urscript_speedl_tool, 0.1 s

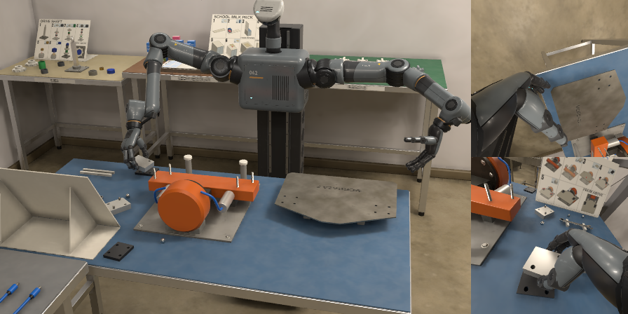R -406 935 2025, 32 94 -13, -51 5 -86, 54, tips 16 11 124, 27 81 125, 6 81 124, -13 42 57. L 593 830 1805, -95 26 -15, -26 -97 -4, 96, tips 17 13 122, 29 -106 123, 6 -107 125, -18 -107 121. Base. Camera 990, -1 41 91, 100 3 0

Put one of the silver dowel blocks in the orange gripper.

speedl(in_tool([0.000, 0.000, 0.000, 0.00, 0.00, 0.00]), a=5) # right
rq_move(151) # right
set_thumb([0.000, 0.000, 0.000]) # right
set_index([0.000, 0.000, 0.000]) # right
set_middle([0.000, 0.000, 0.000]) # right
set_ring([0.000, 0.000, 0.000]) # right
speedl(in_tool([0.000, 0.000, 0.000, 0.00, 0.00, 0.00]), a=5) # left
rq_move(0) # left
set_thumb([0.000, 0.000, 0.000]) # left
set_index([0.000, 0.000, 0.000]) # left
set_middle([0.000, 0.000, 0.000]) # left
set_ring([0.000, 0.000, 0.000]) # left
set_base([0.000, 0.000, 0.00])
